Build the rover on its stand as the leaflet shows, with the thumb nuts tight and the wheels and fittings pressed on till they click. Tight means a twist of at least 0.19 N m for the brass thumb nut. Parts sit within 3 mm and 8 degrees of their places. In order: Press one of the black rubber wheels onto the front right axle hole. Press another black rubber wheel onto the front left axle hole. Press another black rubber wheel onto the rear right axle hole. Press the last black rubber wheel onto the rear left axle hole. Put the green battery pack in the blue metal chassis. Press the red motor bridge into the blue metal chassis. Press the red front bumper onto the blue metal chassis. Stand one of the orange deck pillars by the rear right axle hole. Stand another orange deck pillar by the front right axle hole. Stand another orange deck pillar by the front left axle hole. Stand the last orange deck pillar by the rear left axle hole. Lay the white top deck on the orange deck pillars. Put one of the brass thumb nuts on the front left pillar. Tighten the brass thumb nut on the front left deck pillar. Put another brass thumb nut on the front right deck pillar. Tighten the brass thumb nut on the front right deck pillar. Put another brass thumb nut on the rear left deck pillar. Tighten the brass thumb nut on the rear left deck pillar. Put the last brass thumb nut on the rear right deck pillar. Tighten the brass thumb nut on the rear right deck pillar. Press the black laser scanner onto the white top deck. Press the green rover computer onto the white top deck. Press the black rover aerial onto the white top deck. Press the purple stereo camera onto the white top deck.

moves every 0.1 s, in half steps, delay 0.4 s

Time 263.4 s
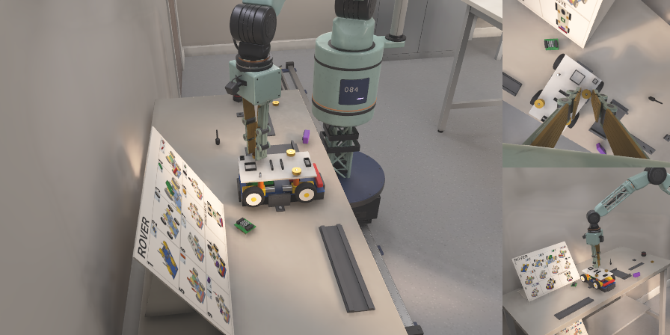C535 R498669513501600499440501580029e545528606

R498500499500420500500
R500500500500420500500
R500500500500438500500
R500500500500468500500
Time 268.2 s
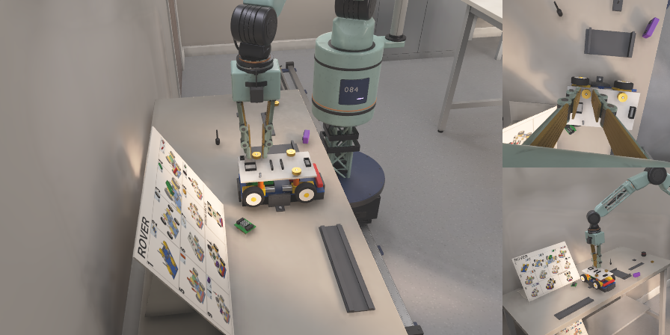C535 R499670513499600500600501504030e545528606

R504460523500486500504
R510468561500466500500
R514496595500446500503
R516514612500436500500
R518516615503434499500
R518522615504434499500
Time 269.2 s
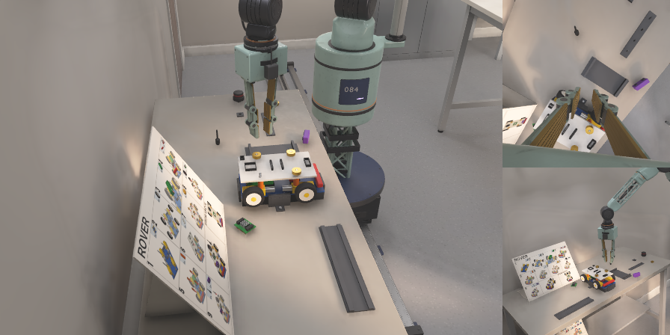C535 R502667537498600497586503550033e548512622

R519524618505434498505
R515524616506434500500
R515522616506434500500
R517524617506434500500
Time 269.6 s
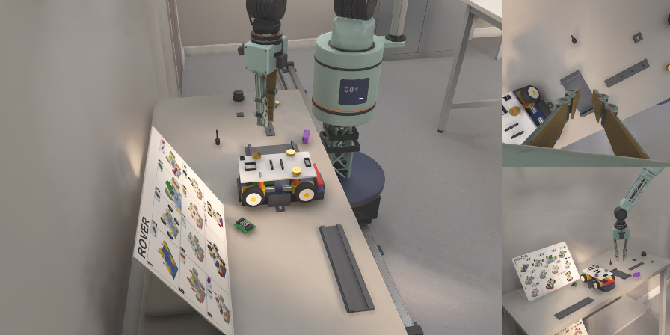C535 R506672563498600497552504585033e549502634

R517528617504434499500
R520526616504434499505
R518522613504434499504
R518520609506436500500
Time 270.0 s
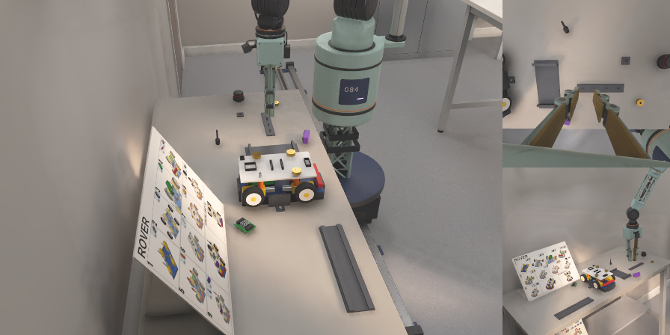C535 R511678591499600497498503600038e549496645

R517520604506438500500
R515518588504448499500
R512512566504462499500
R506508536506480500500
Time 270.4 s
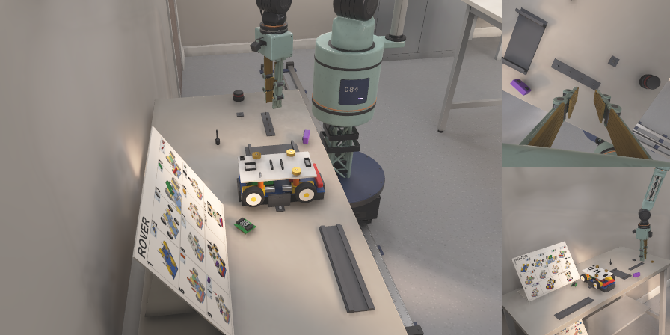C535 R515683615500600497451503587043e547492654

hold
R500502500
R501500498503500499500
hold
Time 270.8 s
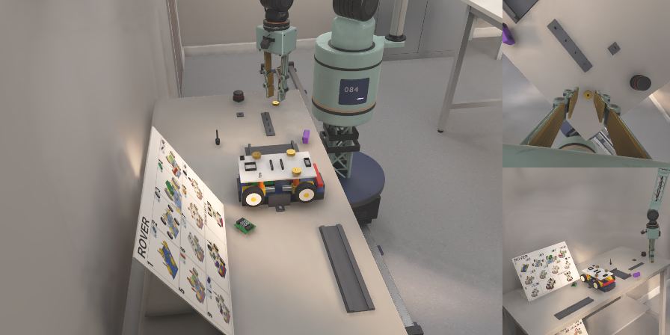C535 R517686631500600497426502567042e544490661

hold
R499516504501494498500
R497530508501488498500
R498536506500490500500
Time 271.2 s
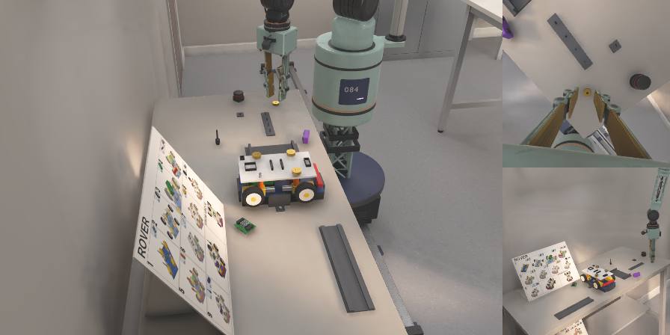C535 R518686633500600499424501564042e544490660

R501530504
R499518502
hold
hold
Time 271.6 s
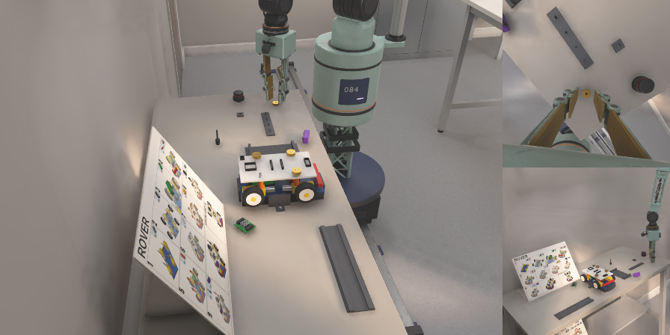C535 R517691634502600500420501560042e541492658

R500500500500500500469
hold
hold
hold
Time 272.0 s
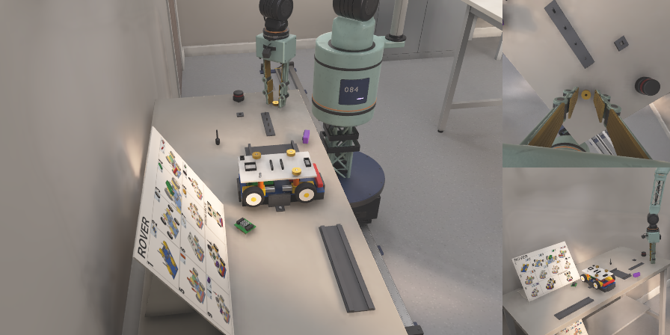C535 R517694634501600499420501560042e538495655

hold
hold
hold
hold
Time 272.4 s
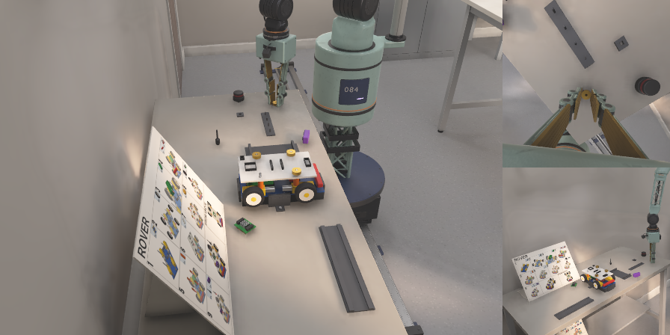C535 R517694634501600499420501560023e538495655

R501478498
R503460499
R502466501
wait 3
R498496476500484500500
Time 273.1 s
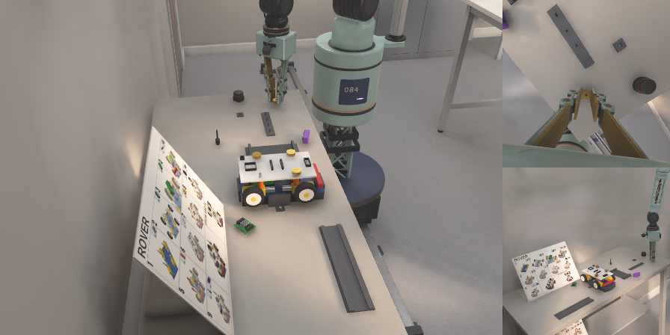C535 R518689634501600499420501560023e541492658

R494490447500468500500
R492484418502452501500
R487480402500440500500
R489476390498432499500
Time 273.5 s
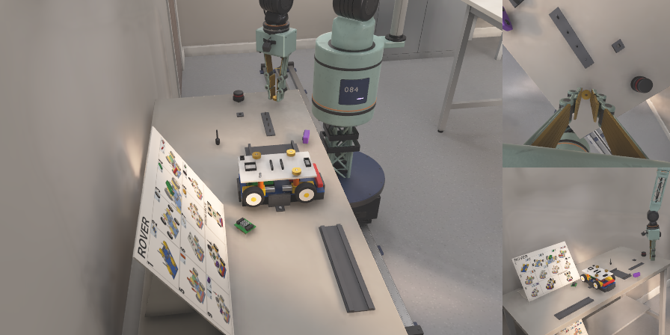C535 R517688634501600500420501560023e542491659

R487476384496430499500
R487476383496430499500
R485476384494430498500
R486476386494432498500
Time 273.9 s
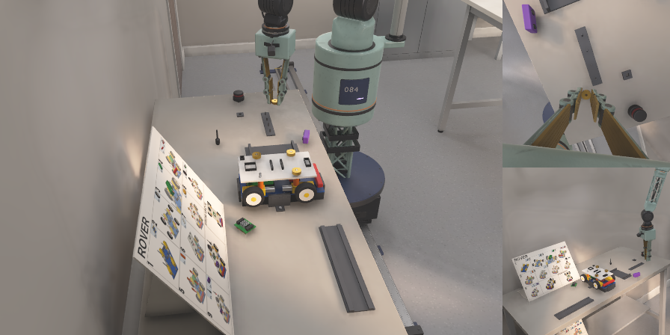C535 R516685619501600502405500530023e546492653

R486476386494432500500
R486474386496430501500
R486474386496430501500
R487478384496430501500
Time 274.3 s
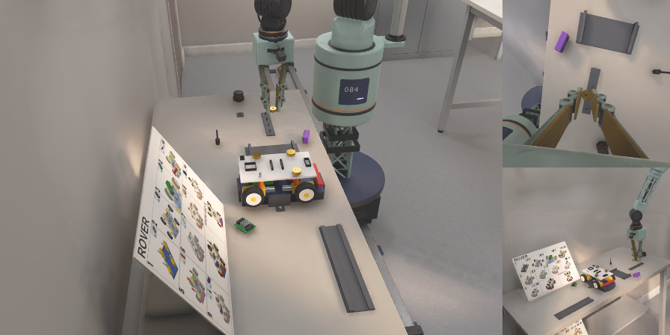C535 R513680597501600503401501484023e549496644

R487482384496430499500
R485482384496430499500
R482480385494432500500
R484480386494432500500
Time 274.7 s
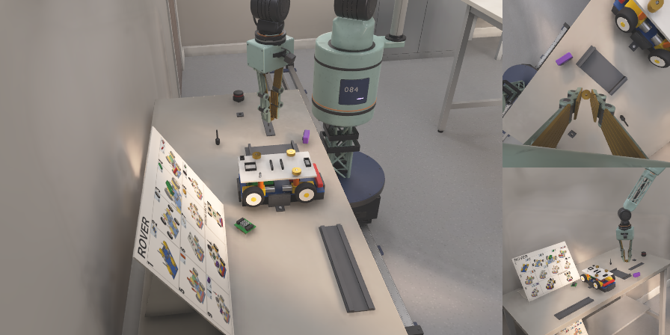C535 R510674570501600503426503432023e550501635

R485480388496430501500
R486482386496430501500
R485480384496430501500
R481482382494430500500
